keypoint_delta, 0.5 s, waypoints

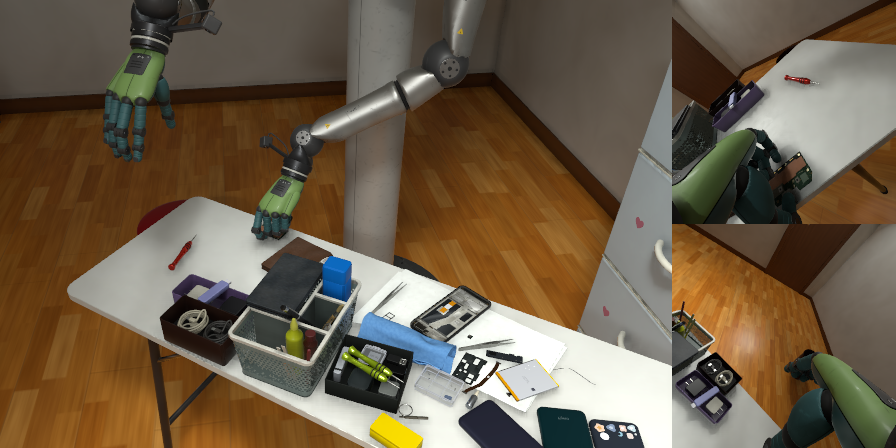R -297 474 891, 0 100 0, -29 0 -96, 96, tips 15 -12 123, 21 106 124, 4 106 125, -13 107 122, -28 104 102. L -131 814 1079, -2 100 -3, 56 4 83, 26, tips 16 -18 106, 16 -75 107, 6 -43 74, -10 -40 67, -21 -39 60. Camera 811, 1 59 81, 100 -1 0

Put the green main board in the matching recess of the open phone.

R500500500 L500501500495500493504501507t501494500i500505500m500500500r500500499l500500501
